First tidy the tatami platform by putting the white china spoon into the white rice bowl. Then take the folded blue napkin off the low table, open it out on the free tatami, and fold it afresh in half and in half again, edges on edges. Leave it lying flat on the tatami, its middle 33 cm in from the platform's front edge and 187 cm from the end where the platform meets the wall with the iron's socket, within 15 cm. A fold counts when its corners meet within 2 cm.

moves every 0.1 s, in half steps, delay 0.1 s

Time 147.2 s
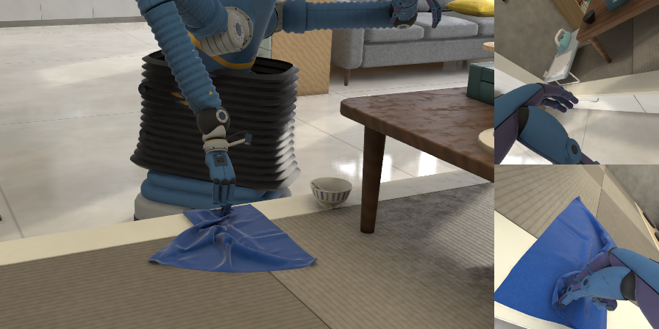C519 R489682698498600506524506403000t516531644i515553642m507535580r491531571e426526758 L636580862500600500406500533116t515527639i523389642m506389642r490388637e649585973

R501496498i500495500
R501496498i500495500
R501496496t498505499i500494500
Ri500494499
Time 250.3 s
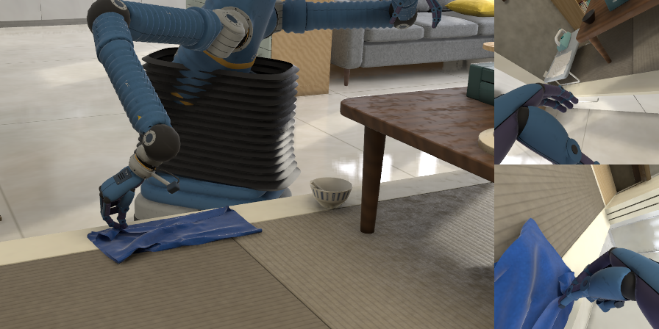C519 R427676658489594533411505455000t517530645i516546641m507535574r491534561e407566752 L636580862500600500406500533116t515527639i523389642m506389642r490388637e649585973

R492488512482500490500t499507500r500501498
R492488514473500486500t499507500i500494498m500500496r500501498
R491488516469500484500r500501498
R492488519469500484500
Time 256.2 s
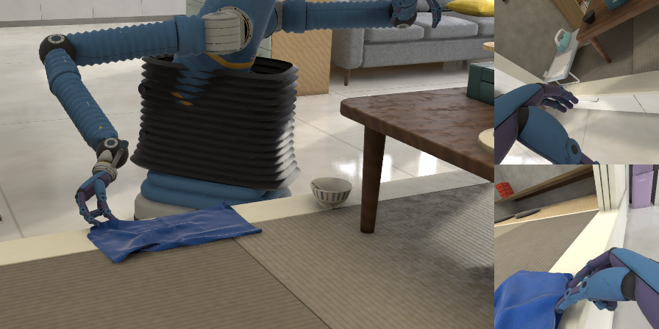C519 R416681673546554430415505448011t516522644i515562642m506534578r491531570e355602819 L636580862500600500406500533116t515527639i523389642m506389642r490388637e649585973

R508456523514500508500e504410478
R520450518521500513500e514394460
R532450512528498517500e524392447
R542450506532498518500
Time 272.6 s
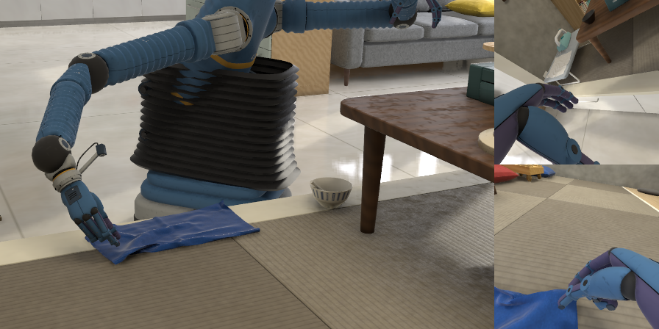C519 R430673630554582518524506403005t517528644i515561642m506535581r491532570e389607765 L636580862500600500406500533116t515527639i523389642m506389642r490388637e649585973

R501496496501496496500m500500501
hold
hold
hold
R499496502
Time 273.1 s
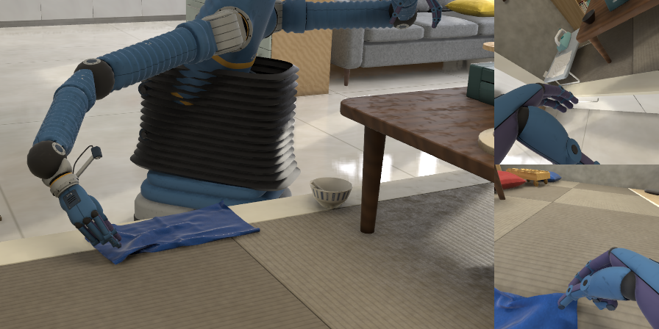C519 R430673629556581520527506404004t517528644i515561642m506535581r491532570e394610761 L636580862500600500406500533116t515527639i523389642m506389642r490388637e649585973

R499496502i500499500
R500500500498500499500t499493499i500501500
R499504498i500501500
R497510495496500499500i500500499
R497514491494500498500i500499500
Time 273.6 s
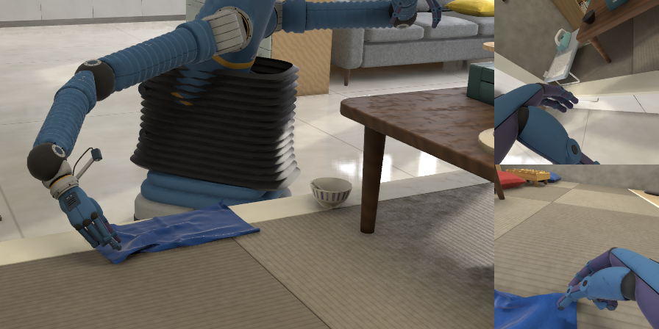C519 R430675628556581520527505404007t517526644i515562642m506534581r491532570e394611761 L636580862500600500406500533116t515527639i523389642m506389642r490388637e649585973

R496512493
R499506496
hold
hold
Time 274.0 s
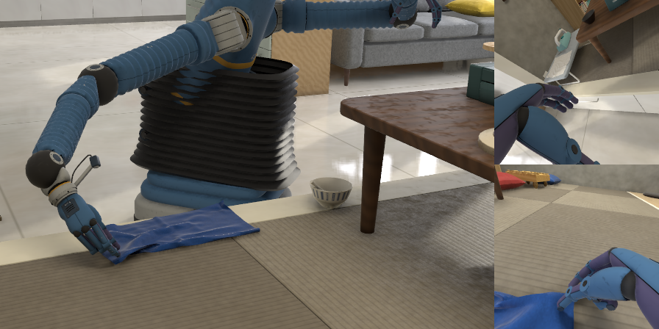C519 R430678626556581518527502404007t517526644i515562642m506534581r491532570e397613759 L636580862500600500406500533116t515527639i523389642m506389642r490388637e649585973

hold
R497498503
R498502501
R499508502
R501512502
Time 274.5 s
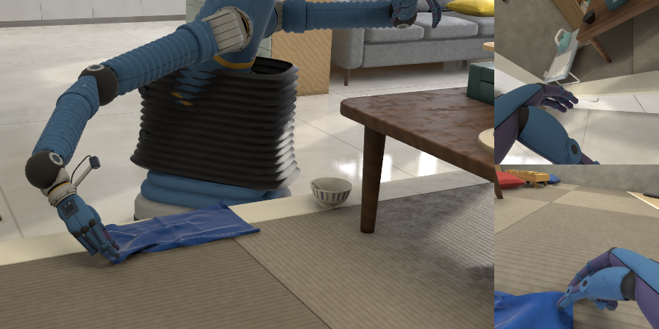C519 R429679626556581518527502404007t517526644i515562642m506534581r491532570e397614759 L636580862500600500406500533116t515527639i523389642m506389642r490388637e649585973

R499514504
R499514502
R499510502t498495499m501500500
R499504502
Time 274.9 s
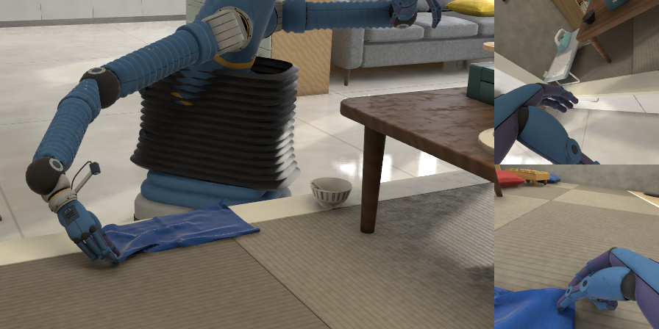C519 R429682626556581518527502404007t517526644i515562642m506534581r491532570e398616759 L636580862500600500406500533116t515527639i523389642m506389642r490388637e649585973

hold
Rt498495500m500500499
Rt497495500
Rt497495500
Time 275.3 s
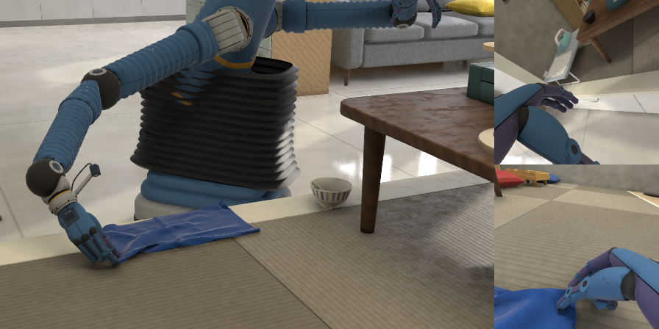C519 R429683626557581518527502404008t517524644i516561642m507534581r491532570e399616758 L636580862500600500406500533116t515527639i523389642m506389642r490388637e649585973

Rt497496500i499501500
Rt497500500i499499500
Rt498504499i499496500
R499498504t499505500
Rt499505500i500496500
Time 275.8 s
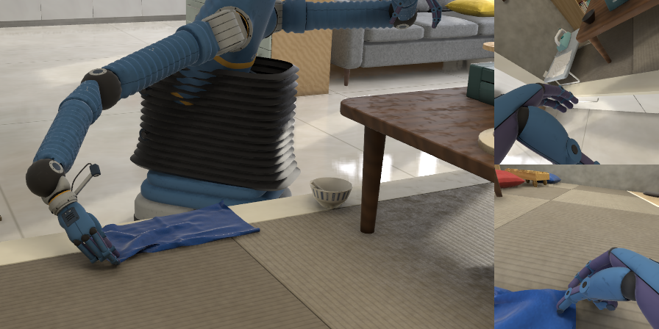C519 R429683626557581518527502404007t516525644i515559642m506534580r491532570e399616758 L636580862500600500406500533116t515527639i523389642m506389642r490388637e649585973

Rt499505499i500495500
hold
Rt499505499i500495500
Rt498505499i500495500
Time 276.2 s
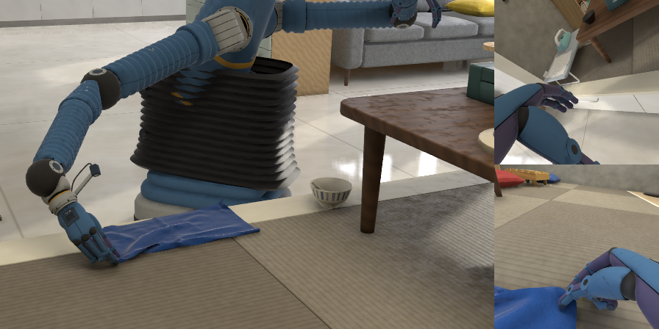C519 R429683626557581518527502404000t517531644i515555642m506535580r491532570e399616758 L636580862500600500406500533116t515527639i523389642m506389642r490388637e649585973

Rt498505499
Rt498505499i499496500
Rt498505499i499495500
Ri500495500
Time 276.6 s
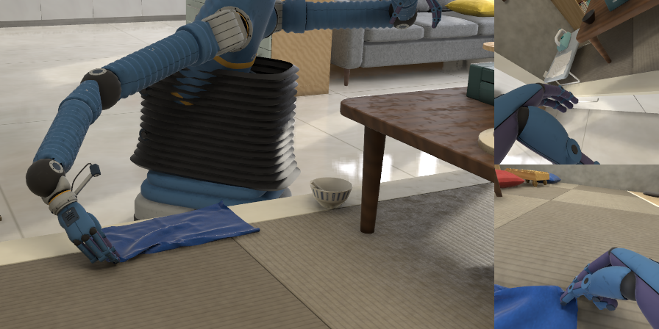C519 R429683626557581518527502404000t516535644i515551642m506535580r491532570e399616759 L636580862500600500406500533116t515527639i523389642m506389642r490388637e649585973

Rt499505499i501494499
Rt499504500i501495498
Rt499508499i501491496m500499497r500500497
Rt499510499i501490495m500500496r500500496
Rm500500496
Rm500500496r500501496
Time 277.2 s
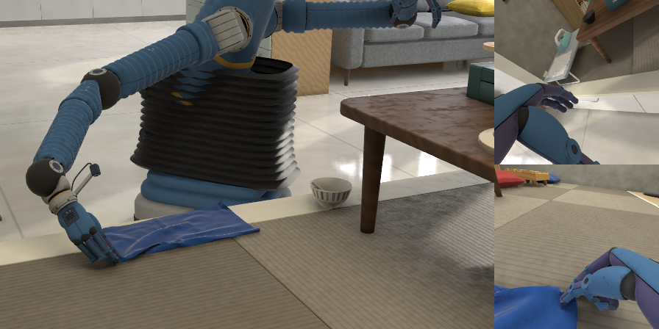C519 R429683626557581518527502404000t516535644i515550643m506535579r491532567e399616758 L636580862500600500406500533116t515527639i523389642m506389642r490388637e649585973

Ri502490496m500500496
Rr500501497
R498496506m500500496r500501497
R500490506499500502500r500501497
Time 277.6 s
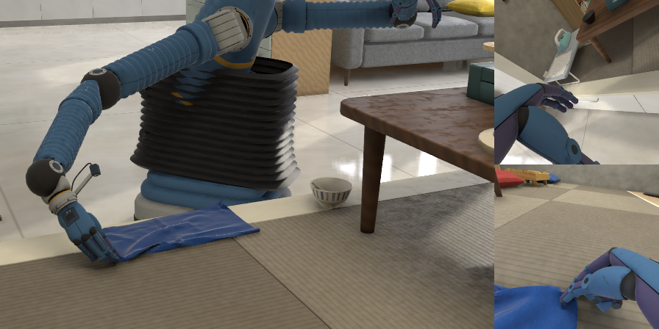C519 R429683626557581518527502404000t517535644i515550643m506536577r491533563e399616758 L636580862500600500406500533116t515527639i523389642m506389642r490388637e649585973

R505476506501500504500m500500496r500501497
R509458505500500506500t499508499i501491496r500501497
R511448505500498506500t499505500i501493498m500500496r500501499
R508448507502500507500i501494498r500500502
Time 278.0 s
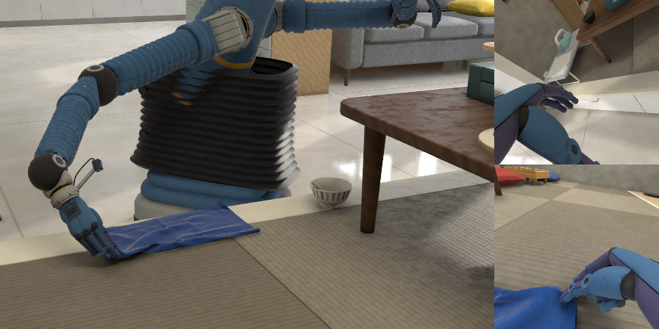C519 R430679627554582518527503404000t517535644i515550643m506537576r491534559e396613760 L636580862500600500406500533116t515527639i523389642m506389642r490388637e649585973

R507454506502500507500r500499503
R505468506m501499497r500499503
R503480503499500502500r500499502
hold
